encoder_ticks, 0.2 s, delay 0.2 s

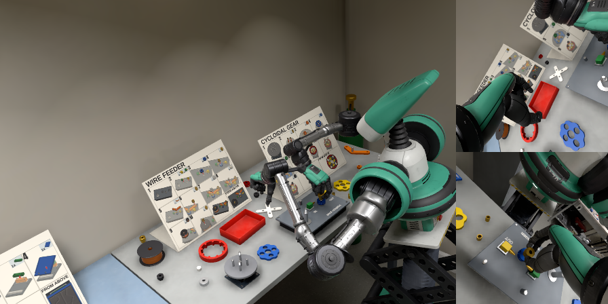R joints 101 10 -86 87 126 -100 -97, 356 58 92, 0 -1 -100, -100 0 0, 16, tips 15 32 124, 24 63 125, 6 62 124, -10 40 61, -21 40 55. L joints 28 69 16 125 88 -85 -8, 455 305 206, 17 5 -98, -76 64 -10, 33, tips 15 -14 124, 15 -79 126, 7 -44 74, -10 -41 66, -21 -39 59. Torso joints 180. Base. Camera -353 1464 1169, 56 -68 -48, -81 -58 -12
3197,2156,1066,3042,3478,907,940,16,15,32,124,24,63,125,6,62,124,-10,40,61,-21,40,55,2367,2833,2232,3466,3045,1080,1952,33,15,-14,124,15,-79,126,7,-44,74,-10,-41,66,-21,-39,59,180,0,0,2048

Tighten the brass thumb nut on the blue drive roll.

3210,2350,1052,3250,3426,1241,1396,1,17,50,118,22,55,123,6,54,121,-10,41,57,-21,41,51,2363,2830,2237,3466,3044,1078,1950,33,15,-13,125,15,-80,126,7,-44,73,-10,-41,66,-21,-39,59,180,0,0,2048
